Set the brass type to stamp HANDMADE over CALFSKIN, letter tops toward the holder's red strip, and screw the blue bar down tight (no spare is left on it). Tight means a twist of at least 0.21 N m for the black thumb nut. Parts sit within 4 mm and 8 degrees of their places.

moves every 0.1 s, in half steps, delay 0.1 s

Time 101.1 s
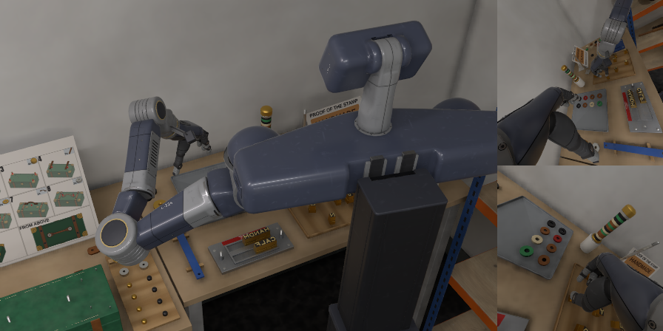C542 R524816586500600500469500595010t515529625i515565625m506543574r490540566l479539560e612756561 L462761547500600500440500420096t515512623i521394624m504394625r487393622l472396602e436740458

R532506582502504501500e514486507
R529510568502504501500e506490506
R519516547
R511524523500502500500
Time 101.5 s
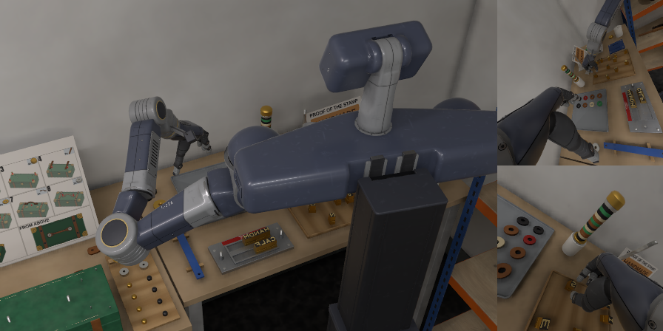C542 R531818605500600500473500596010t515529625i515565625m506543574r490540566l479539560e615753563 L462761548500600500440500420096t515512623i521394624m504394625r487393622l472396602e436740458

R505524504
hold
R501502496
hold
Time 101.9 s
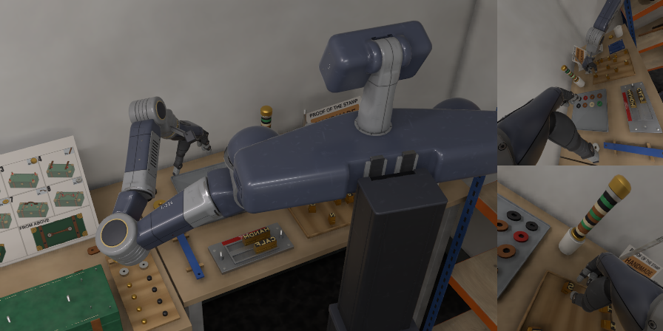C542 R532822608500600499473501596010t515529625i515565625m506543574r490540566l479539560e615754562 L462761548500600500440500420096t515512623i521394624m504394625r487393622l472396602e436740458

hold
R497506501502500501500
R493514502
R496522501
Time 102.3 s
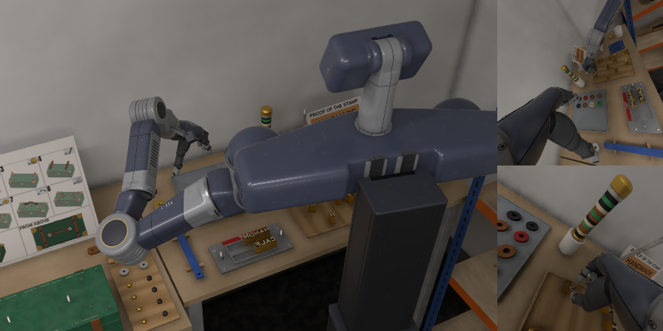C542 R531823609500600500473500596010t515529625i515565625m506543574r490540566l479539560e614755562 L462761547500600500440500420096t515512623i521394624m504394625r487393622l472396602e436740458

R500526500
R503522499
R503514497
R503506497
